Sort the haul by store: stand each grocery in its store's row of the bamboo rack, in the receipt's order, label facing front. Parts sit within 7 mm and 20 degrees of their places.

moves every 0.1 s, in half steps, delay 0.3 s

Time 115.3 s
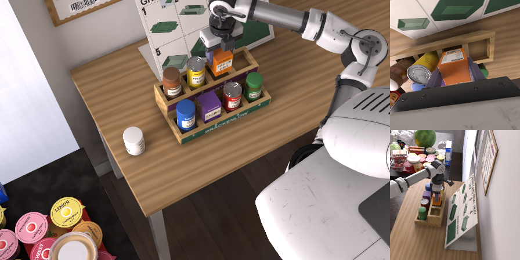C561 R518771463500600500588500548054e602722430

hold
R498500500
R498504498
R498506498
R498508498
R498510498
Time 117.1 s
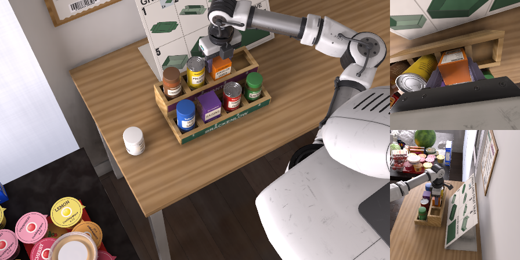C561 R518778462500600500588500548054e602725430

hold
hold
hold
hold
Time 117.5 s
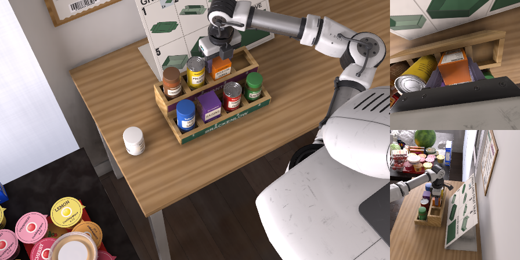C561 R518779462500600500588500548054e602725430

hold
R500500498500500502514
R500500498500500502506
hold
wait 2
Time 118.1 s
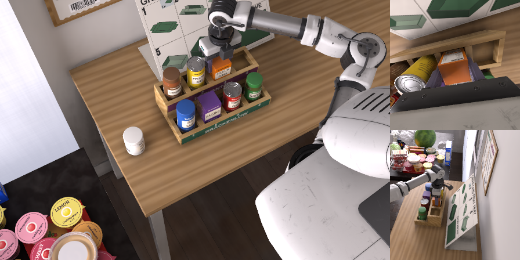C561 R518779462499600500588501548054e602725430

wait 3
R500498500
R500492502
R500478502
R500464502
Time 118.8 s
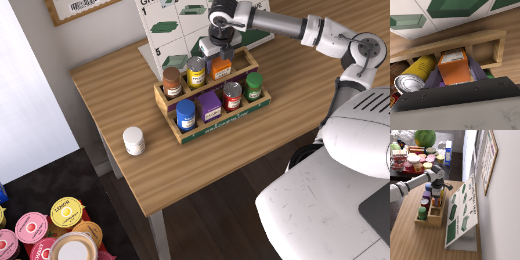C561 R518779462499600500588501548060e603726430

R500452502
R500444502
R498442500
R496444497
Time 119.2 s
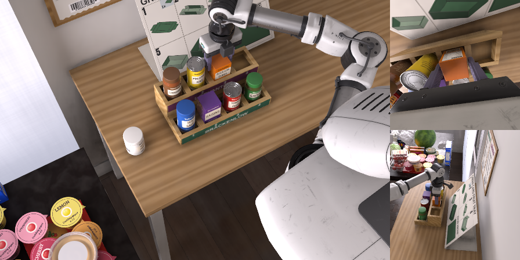C561 R518775462499600500588501547060e602724430

R493450493
R484456487500496498503
R467470470498488498500
R449484455500480500506
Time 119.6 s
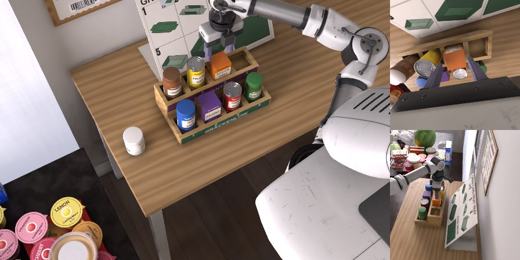C561 R517763462499600500588501548060e601718429

R436496445500476500500
R431500442500474500503
R429502439500474500500
R430502437500474500503
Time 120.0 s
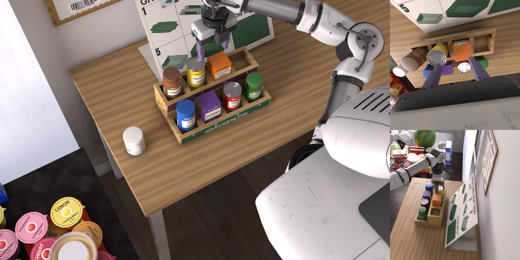C561 R511757457499600500584501554066e596714429

R432502436500474500500
R433502438500474502503
R431502438500474502500
R428502435498472500503
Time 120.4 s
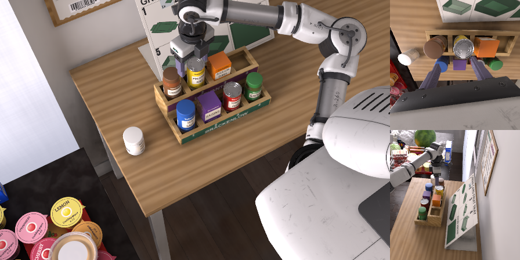C561 R497757444500600500573500569072e585713432

R426500435498472500500
R426498437500474500500
R433506442500476500500e427508502
R442518448500480500500
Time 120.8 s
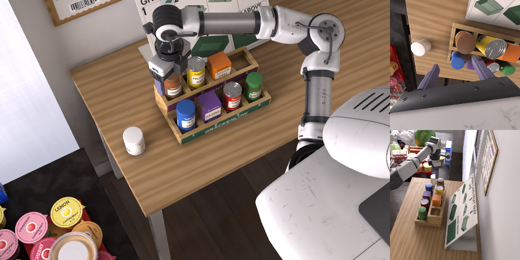C561 R482757431500600500558500581078e572712434

R454536462500484502500
R462546473500488502503
R469554479500490500500
R473554477500492500500
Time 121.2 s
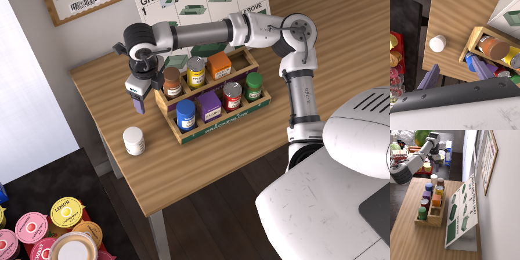C561 R469759419500600499544500590078e556713435

R473554477500492502500
R475554480500492502503
R477550482500492500500
R480540486500494500500
